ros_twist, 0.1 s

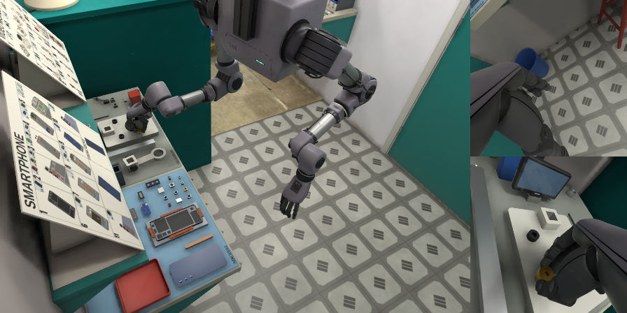R 340 -335 899, 1 1 -100, 52 -85 0, 17, tips 15 31 124, 22 63 126, 5 63 125, -12 42 56, -28 40 51. L 83 305 826, -33 10 -94, -94 7 34, 96, tips 15 12 123, 26 -105 124, 5 -106 125, -16 -106 122, -40 -102 103. Base. Camera 794 648 1857, -50 -47 -73, -72 69 5

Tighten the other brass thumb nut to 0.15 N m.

right_twist: {linear: {x: 0.002, y: -0.001, z: 0.003}, angular: {x: 0.02, y: -0.03, z: -1.97}}
right_gripper: {position: 0.002}
right_thumb: {thumb_x: -0.001, thumb_y: -0.010, thumb_z: 0.003}
right_index: {index_x: 0.000, index_y: 0.000, index_z: 0.000}
right_middle: {middle_x: 0.000, middle_y: 0.000, middle_z: 0.000}
right_ring: {ring_x: 0.000, ring_y: 0.000, ring_z: 0.000}
right_little: {little_x: 0.000, little_y: 0.000, little_z: 0.000}
left_twist: {linear: {x: 0.000, y: 0.000, z: 0.000}, angular: {x: 0.00, y: 0.00, z: 0.00}}
left_gripper: {position: 0.096}
left_thumb: {thumb_x: 0.000, thumb_y: 0.000, thumb_z: 0.000}
left_index: {index_x: 0.000, index_y: 0.000, index_z: 0.000}
left_middle: {middle_x: 0.000, middle_y: 0.000, middle_z: 0.000}
left_ring: {ring_x: 0.000, ring_y: 0.000, ring_z: 0.000}
left_little: {little_x: 0.000, little_y: 0.000, little_z: 0.000}
cmd_vel: {linear: {x: 0.000, y: 0.000}, angular: {z: 0.00}}
